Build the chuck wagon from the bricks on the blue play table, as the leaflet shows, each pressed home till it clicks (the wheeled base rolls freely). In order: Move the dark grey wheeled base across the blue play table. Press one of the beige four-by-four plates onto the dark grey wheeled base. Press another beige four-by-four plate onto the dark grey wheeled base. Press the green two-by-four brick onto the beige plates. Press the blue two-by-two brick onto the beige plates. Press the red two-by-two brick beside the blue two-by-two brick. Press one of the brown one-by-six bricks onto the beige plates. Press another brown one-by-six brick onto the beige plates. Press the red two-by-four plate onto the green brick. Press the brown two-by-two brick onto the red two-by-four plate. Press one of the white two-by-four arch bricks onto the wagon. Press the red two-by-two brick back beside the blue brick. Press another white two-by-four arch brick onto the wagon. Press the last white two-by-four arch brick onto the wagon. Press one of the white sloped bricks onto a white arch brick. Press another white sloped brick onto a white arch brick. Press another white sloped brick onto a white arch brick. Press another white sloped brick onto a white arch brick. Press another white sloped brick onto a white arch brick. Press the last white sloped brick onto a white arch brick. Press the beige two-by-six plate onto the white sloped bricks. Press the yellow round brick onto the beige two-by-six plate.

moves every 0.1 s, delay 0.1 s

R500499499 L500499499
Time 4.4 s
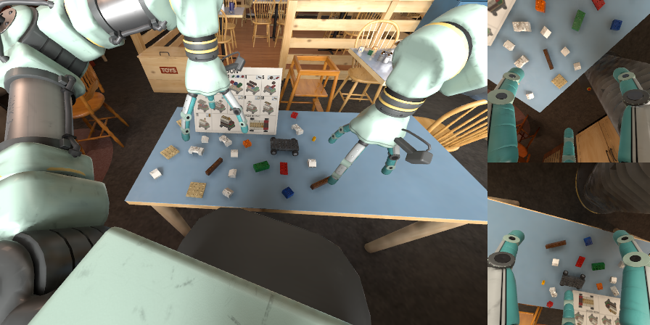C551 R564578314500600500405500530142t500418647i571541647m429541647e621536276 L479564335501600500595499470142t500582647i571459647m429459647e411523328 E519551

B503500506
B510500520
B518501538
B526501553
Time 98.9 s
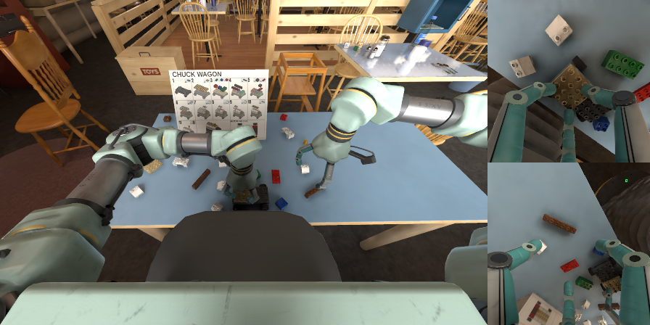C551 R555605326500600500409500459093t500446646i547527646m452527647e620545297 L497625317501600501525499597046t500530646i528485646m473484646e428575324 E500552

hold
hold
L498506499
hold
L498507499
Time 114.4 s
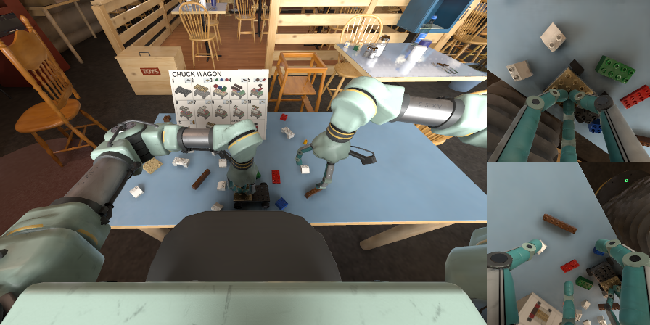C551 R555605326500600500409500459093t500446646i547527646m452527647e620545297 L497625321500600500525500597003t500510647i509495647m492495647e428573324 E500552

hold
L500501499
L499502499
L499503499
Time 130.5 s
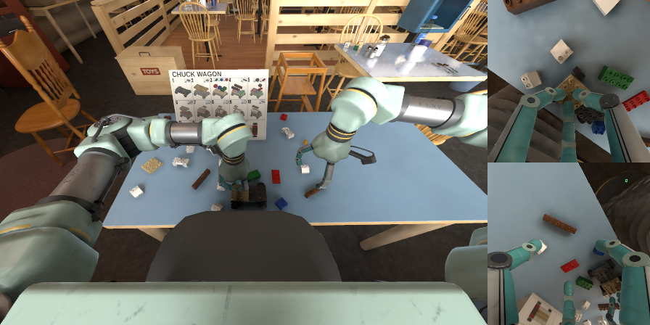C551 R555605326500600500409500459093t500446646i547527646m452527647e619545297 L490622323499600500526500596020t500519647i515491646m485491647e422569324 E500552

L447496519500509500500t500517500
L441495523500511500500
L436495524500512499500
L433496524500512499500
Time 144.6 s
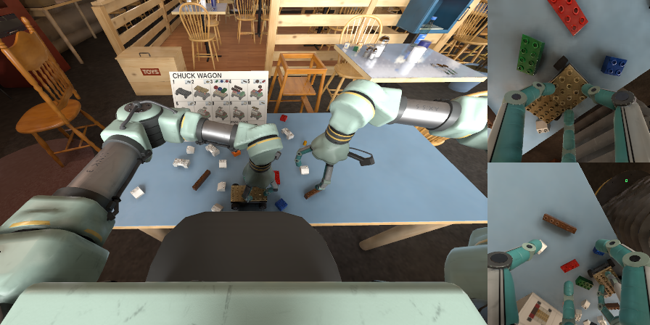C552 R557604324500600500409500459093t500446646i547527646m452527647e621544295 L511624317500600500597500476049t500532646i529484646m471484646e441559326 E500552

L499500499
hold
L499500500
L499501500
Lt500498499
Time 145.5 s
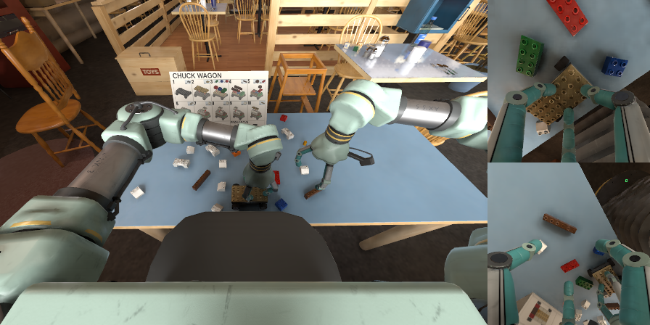C552 R557604324500600500409500459093t500446646i547527646m452527647e621544295 L511625317500600500597500476044t500530645i527485646m475486645e441560325 E500552

L498502498
L499499499
hold
hold
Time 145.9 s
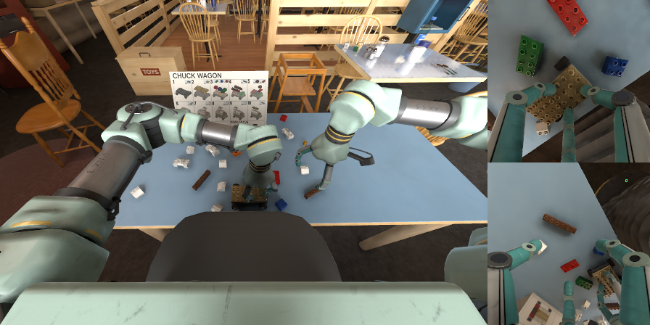C552 R557604324500600500409500459093t500446646i547527646m452527647e621544295 L511625318501600500597499476044t500530645i527485646m475486645e441560325 E500552

hold
hold
hold
hold
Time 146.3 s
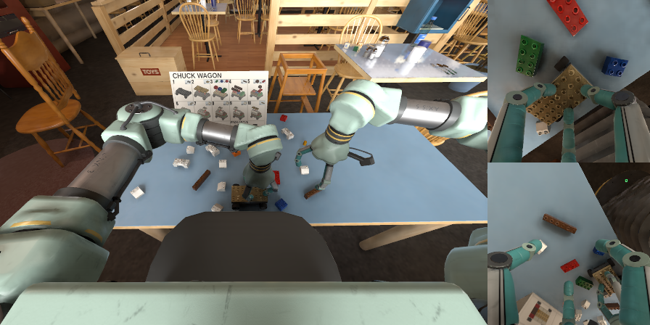C552 R557604324500600500409500459093t500446646i547527646m452527647e621544295 L511625317500600500597500476043t500530645i527485646m476486645e441560325 E500552

L499498498
L499497498t500501500i499501499m499499500
L499495498t500504501i501499500m496498501
L500494498t500506501i504497501m494497501
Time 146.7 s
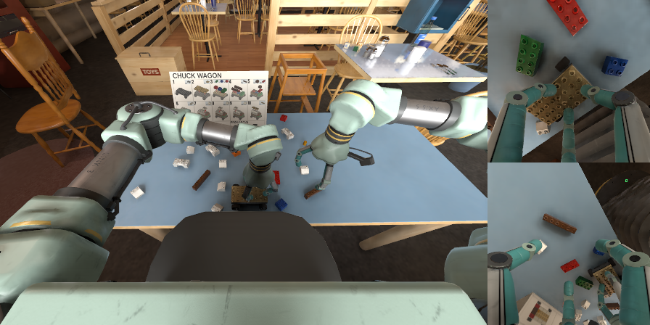C552 R557604324500600500409500459093t500446646i547527646m452527647e621544295 L511624317500600500597500476043t500530645i526485645m475486645e441560325 E500552

L500494499i505497501m494497501
L500494499
hold
hold
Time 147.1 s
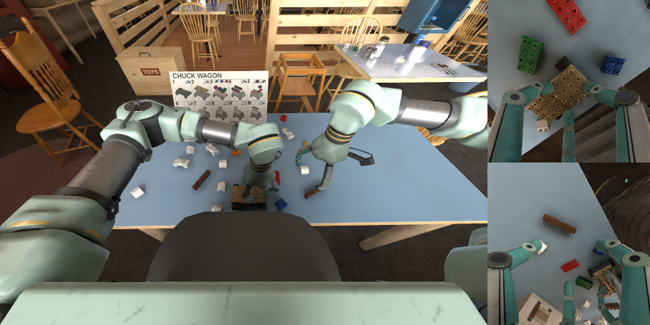C552 R557604324500600500409500459093t500446646i547527646m452527647e621544295 L511623317500600500597500476055t500535646i531482646m469482646e441559326 E500552

hold
hold
L500498500t500492500i493504500m507504500
L501498500t500489500i490506500m510506500
Lt500488500i490506500m510506500
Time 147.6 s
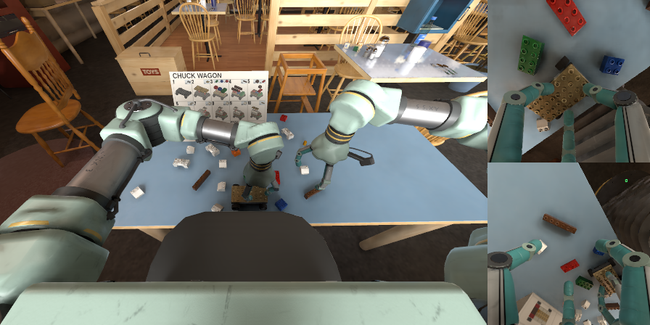C552 R557604324500600500409500459093t500446646i547527646m452527647e621544295 L511623317500600500597500476048t500531646i528484647m472484647e441558326 E500552

L502499500t500488500i490506500m510506500
L502499500t500488500i490506500m511506500
L502499500t500489500i489506500m511506500
Lt500497499i495503498m505503498
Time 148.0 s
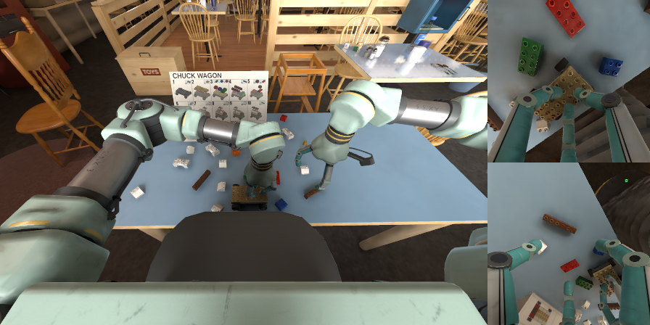C552 R557604324500600500409500459093t500446646i547527646m452527647e621544295 L512622317500600500597500476018t500516647i516491647m485491647e442558326 E500552

Lt500489494i485509491m515508491
Lt500498499i497502498m503502498
Lt500492497i490506495m510506495
Lt500486493i483509489m517510489
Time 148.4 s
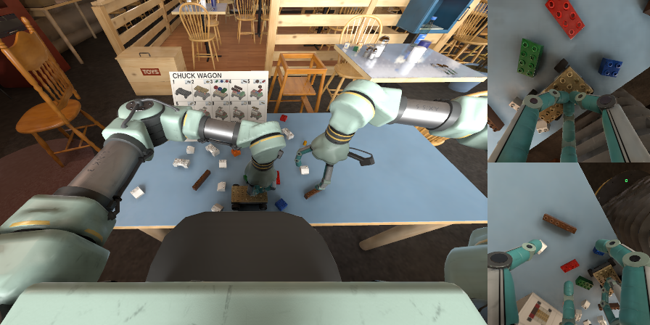C552 R557604324500600500409500459093t500446646i547527646m452527647e621544295 L512623318500600500597500476001t500509644i507496643m493496643e443558326 E500552

Lt500483490i479511485m521512485
Lt500503503i504497504m496497504
L499501499t500499499i497501499m503501499
L499503499t500503502i503498503m496498503
L499504499
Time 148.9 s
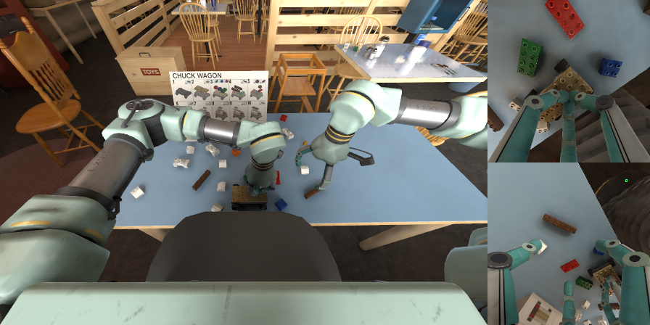C552 R557604324500600500409500459093t500446646i547527646m452527647e621544295 L512623318500600500597500476000t500509645i507496645m493496645e443558326 E500552

L499504499
hold
hold
hold
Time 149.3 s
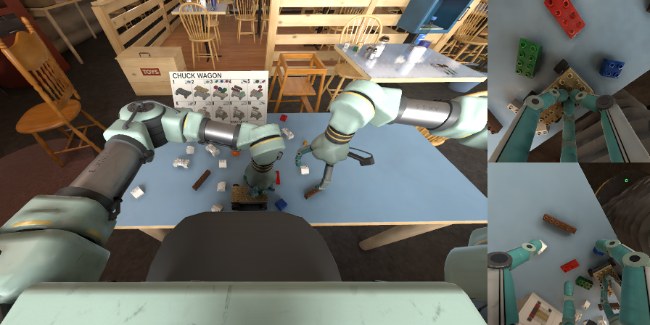C552 R557604324500600500409500459093t500446646i547527646m452527647e621544295 L512624318500600500597500476005t500511647i509495647m491495647e443559326 E500552

hold
L499501499i501499500
L499504499
L499507499
L499509499m500499500
L499512499
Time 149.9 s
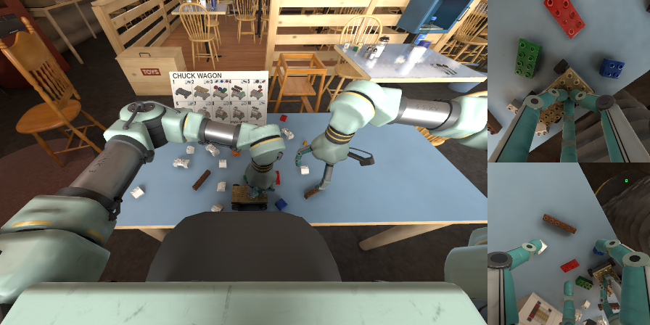C552 R557604324500600500409500459093t500446646i547527646m452527647e621544295 L512624318501600500597500476005t500511646i509495646m491495646e443559326 E500552

L498514499
L498516499
L497516499t500502501
L497517499t500502501
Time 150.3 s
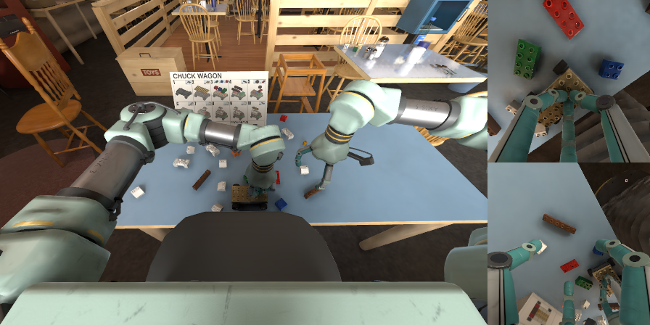C552 R557604324500600500409500459093t500446646i547527646m452527647e621544296 L513625318501600501597499476003t500509645i508494645m492494645e443560326 E500552

L497517499t500498500i497503499m503503499
L497517499t500495498i494505496m506505496
L497517500t500495498i492506495m509506495
Lm507505496
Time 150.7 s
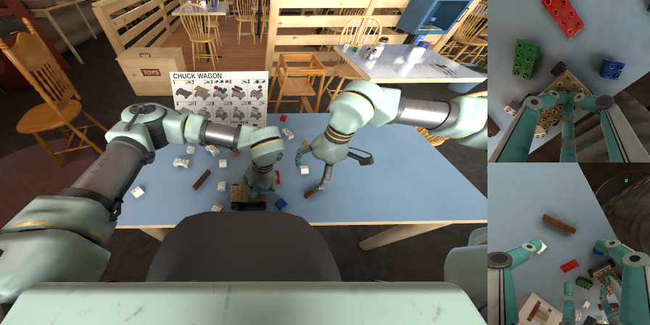C552 R557604324500600500409500459093t500446646i547527646m452527647e621544296 L513626318501600500597499476000t500506643i506494644m494495644e443561326 E500552

L497516500t500496499i492507495m509506495
L497517500t500495498i491508494m510507494
hold
Lt500494498i490509494m511508494
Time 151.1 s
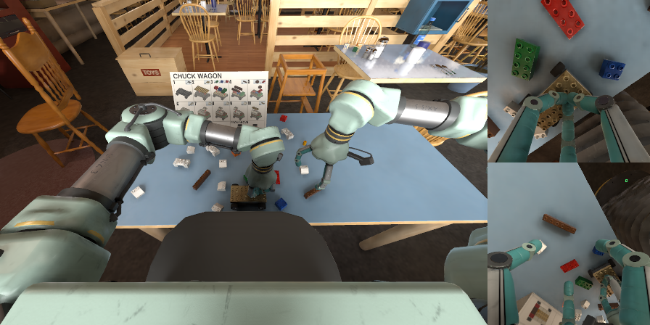C552 R557604324500600500409500459093t500446646i547527646m452527647e621544296 L513626318501600500597499476000t500505642i505494644m494495644e443561326 E500552

L497517500i489509493m512508493
Lt500493497m513509492
hold
Lm512508492
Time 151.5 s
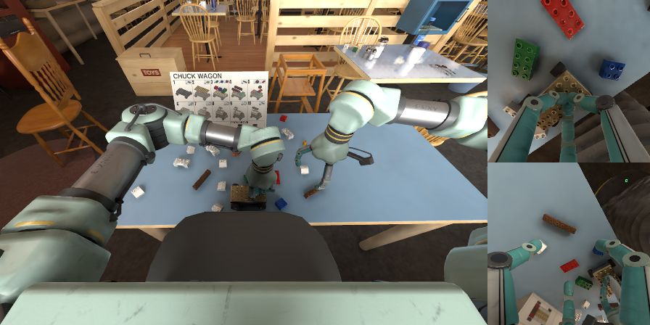C552 R557604325500600500409500459093t500446646i547527646m452527647e621544296 L513626318501600500597499476000t500505642i505494643m494495644e443561327 E500552

hold
hold
Lt500493497i488510492m513509492
Lt500492497i487511491m514510491
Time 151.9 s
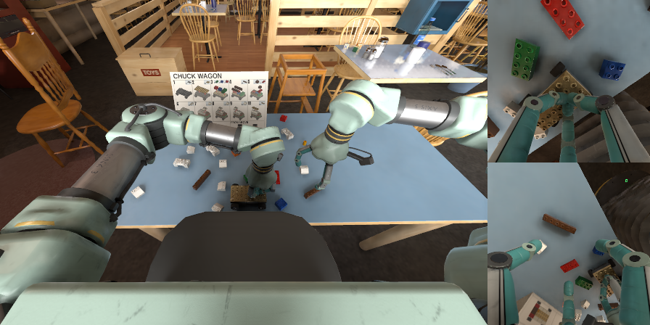C552 R557604325500600500409500459093t500446646i547527646m452527647e621544296 L513626318501600500597499476000t500505642i505494643m494495643e443561327 E500552

L497518500
hold
hold
hold
hold
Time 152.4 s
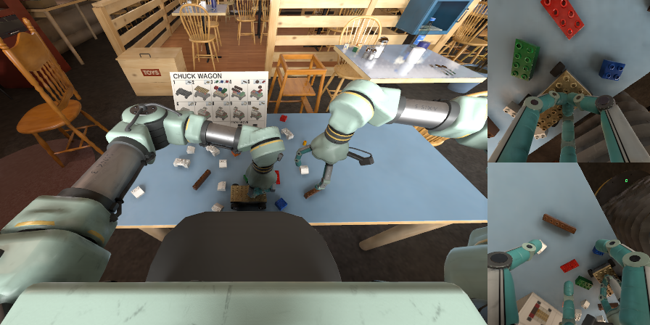C552 R557604325500600500409500459093t500446646i547527646m452527647e621544296 L513626318501600500597499476000t500505642i505494643m494495643e443561327 E500552

hold
hold
L496519500
hold
L496518500
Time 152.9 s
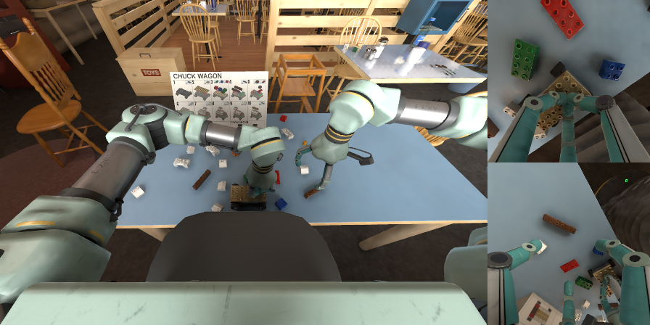C552 R557604325500600500409500459093t500446646i547527646m452527647e621544296 L513626319501600500597499476000t500505642i505494643m494495643e443561327 E500552

Li488511491
L497517500
L497518500
hold
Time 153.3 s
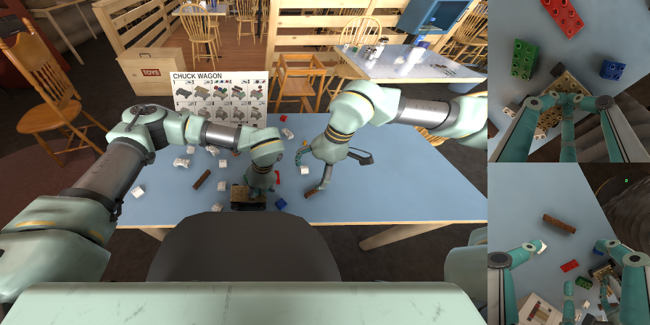C552 R557604325500600500409500459093t500446646i547527646m452527647e621544296 L513627318501600500597499476000t500504642i505494643m494495643e443561326 E500552

Lm514510492
hold
hold
L498504500500500500500t500494498i489510492m513509492
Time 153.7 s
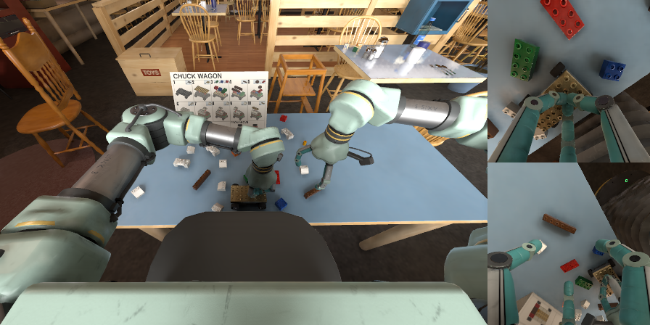C552 R557604325500600500409500459093t500446646i547527646m452527647e621544296 L513627319501600500597499476000t500504642i505494643m494495643e443561327 E500552

L497506500t500500501i495506497m506505497
L497502499t500507503i504501501m497500501
L497496499t500511505i509498503m493497503
L497489499500499501500t500511505m493496503
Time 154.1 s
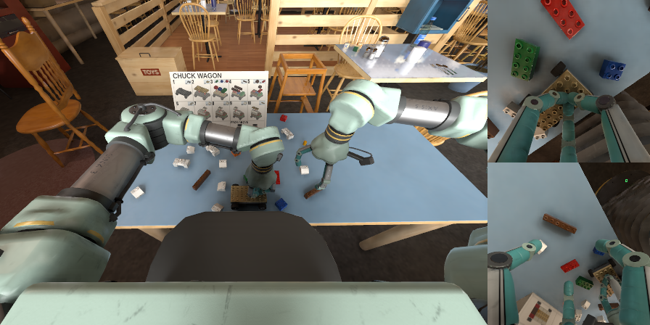C552 R557604324500600500409500459093t500446646i547527646m452527647e621544296 L513626318501600500597499476000t500507643i506495644m493496644e443561326 E500552

L498484499t500511504i508497503m493496503
L499485499t500507502
L499489499t500501500i501499500
Lt500498499m499500500
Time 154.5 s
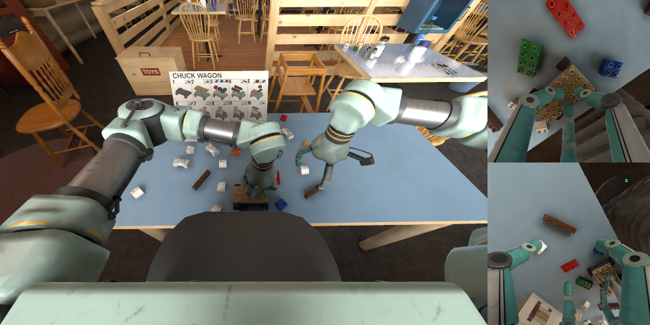C552 R557604324500600500409500459093t500446646i547527646m452527647e621543295 L512622318500600500597499477018t500519647i514492647m486492647e442558326 E500552

Lm500501500
Lm501500500
Lt500499500
Ri499500500m501500500 L498498499
R496499500500497500500t500504500i494497500m506497500 L495492499
R491500502500494500500t500502500i498499500m502499500 L490484499
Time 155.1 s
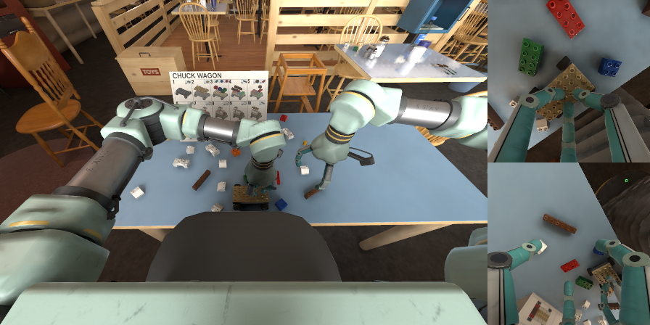C552 R557604324500600500409500459093t500446646i547527646m453527646e621543295 L512622318500600500597500477016t500516646i514492646m487492647e442557326 E500552

R486501505500489500500t500506500i493496500m507496500 L482474500
R481501507500485500500t500500501i501501500m499500500 L473467501
R477501509500481500500t500499500i502501500 L460467502
R474501510500479500500 L448472504
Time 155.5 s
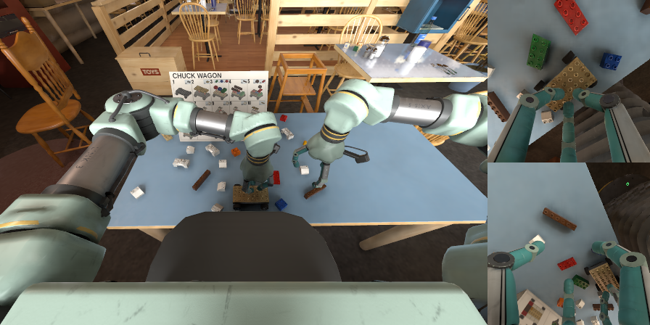C552 R553605325500600499413499451082t500450647i542524647m458524647e618543298 L508616318500600500597499477016t500516646i514492646m487492647e438553326 E500552

R473502510500477500500 L439480506e439487488
R472502510501477500500 L435487508
R472503510501476500500 L433492509
R471503511501476500500 L432494509
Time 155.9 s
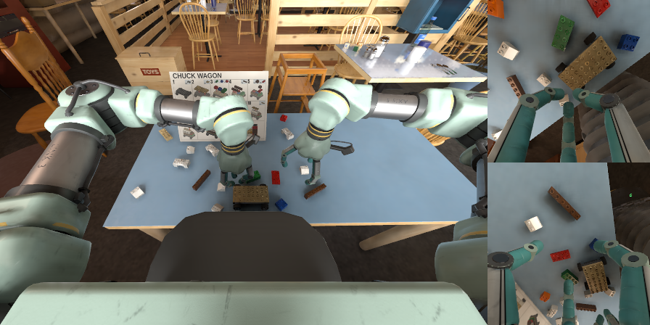C552 R546606329500600499427499431088t500448646i545526647m455525647e611543304 L491608320501600500597499477016t500516646i514492646m487492647e420547323 E500552

R472503511500477500500 L432495509
R472503511500477500500 L433495508
R472503512500477500500 L433496508
R472502512501476500500 L433495509
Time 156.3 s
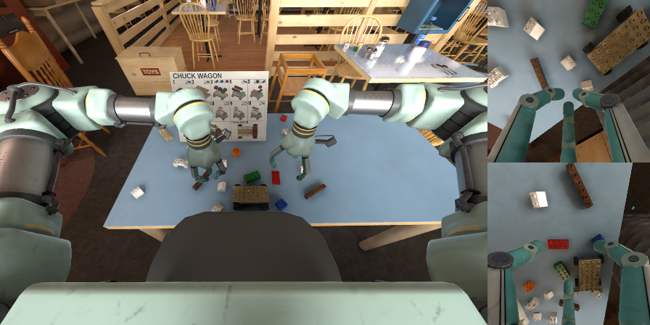C552 R537607332500600499447500415088t500448646i545526647m455526647e604542310 L470607323501600500597499477016t500516646i514492646m487492647e400545314 E500552

R472502512501476500500 L433496508
R472502512501476500500 L434496508
R473503511500477500500 L437495508
R473504511500477500500 L442494508
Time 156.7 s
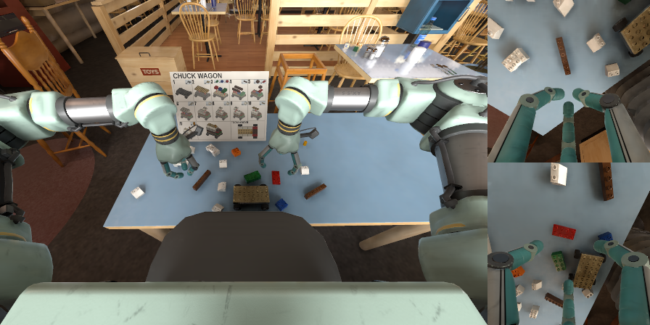C552 R529608336500600500471500404088t500448646i545526647m455526647e595541315 L449606326501600500597499477016t500516646i514492646m487492647e383543302 E500552

R473506510500477500500 L452494507
R474509510500476500500 L463495505
R476512509500476500500 L477496503
R477514509500476500500 L488497501
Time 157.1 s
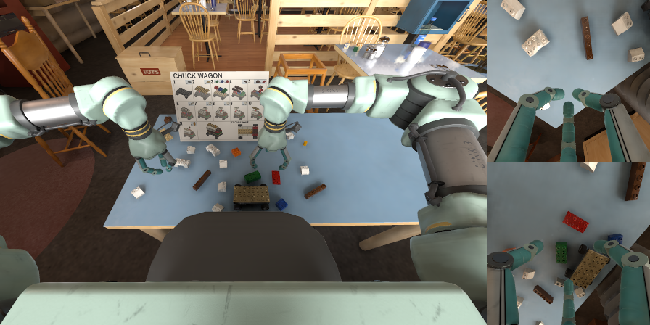C552 R522612341501600500497500400088t500448646i545526647m455526647e588543321 L434607329501600500598499478016t500516646i514492646m487492647e376544290 E500552

R479516508501476501500
R480519506501477501500
R482521505501478501500
R484522504500480500500
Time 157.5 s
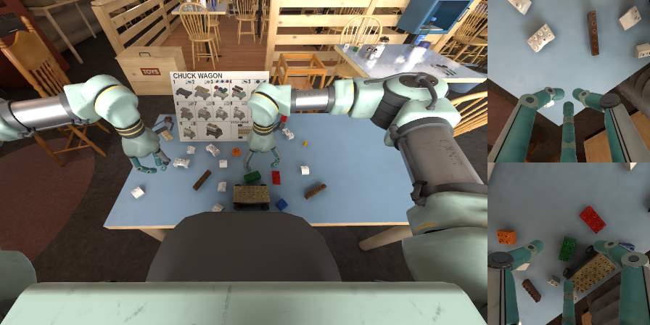C552 R515617344501600500523500403088t500448646i545526647m455526647e581545324 L431607330501600500598499478016t500516646i514492646m487492647e374543288 E500552

R485522503500485500500
R487521502
R489517501
R492513500
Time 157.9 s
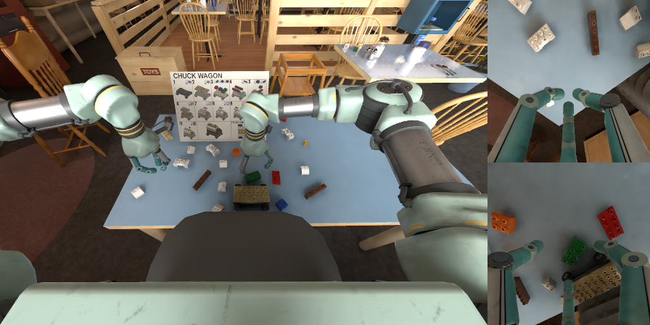C552 R510625346501600500540499408088t500448646i545526647m455526647e575549325 L431607330501600500598499478016t500516646i514492646m487492647e374543288 E500552

R495508499
hold
hold
hold
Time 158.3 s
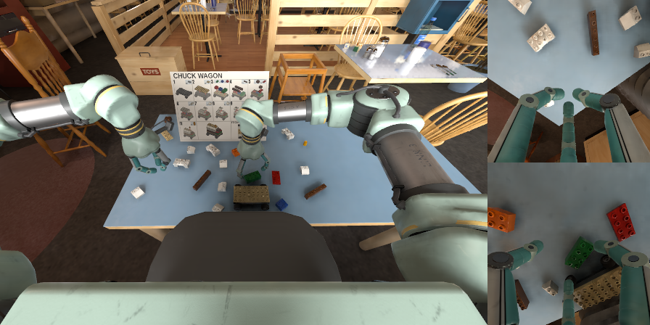C552 R507628346501600500541499409088t500448646i545526647m455526647e572552326 L431607330501600500598499478016t500516646i514492646m487492647e374543288 E500552

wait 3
L502498499
L503498499
hold
hold
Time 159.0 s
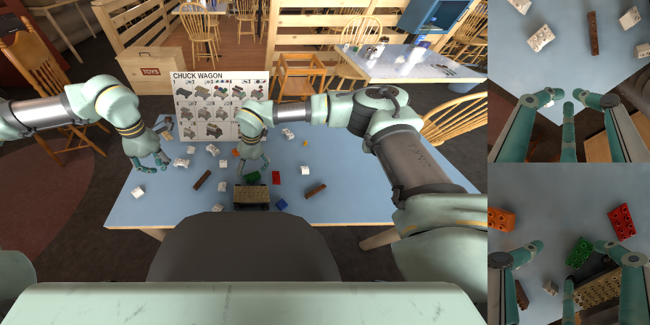C552 R507628346501600500541500409088t500448646i545526647m455526647e572552326 L432606330501600500598499478016t500516646i514492646m487492647e374543289 E500552

L501499499
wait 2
R501502499
R501506499
R502510499
R502512499
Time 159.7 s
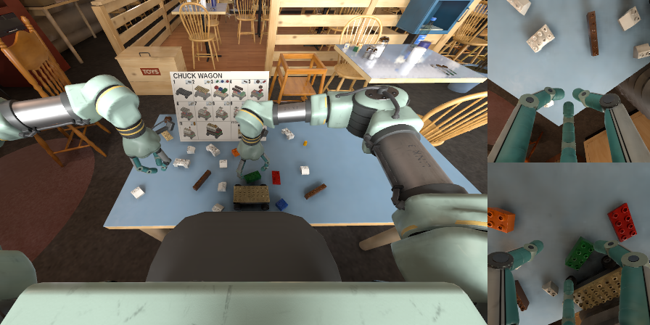C552 R507629346501600500541500409088t500448646i545526647m455526647e572552326 L432607330501600500598499478016t500516646i514492646m487492647e374543289 E500552

R502513499
R503512499
R503513499
R503512499
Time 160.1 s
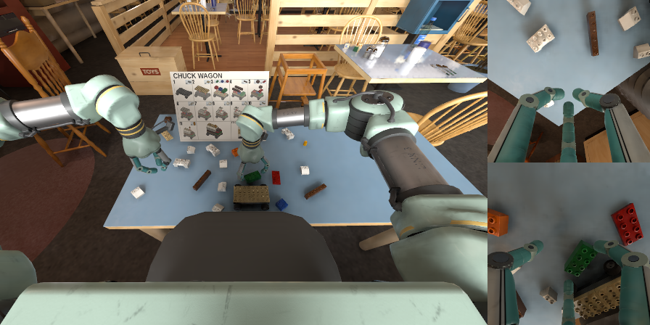C552 R508633346501600500541500409088t500448646i545526647m455526647e572555326 L432607330501600500598499478016t500516646i514492646m487492647e374543289 E500552

R502509499
R502504500501500500500
hold
hold
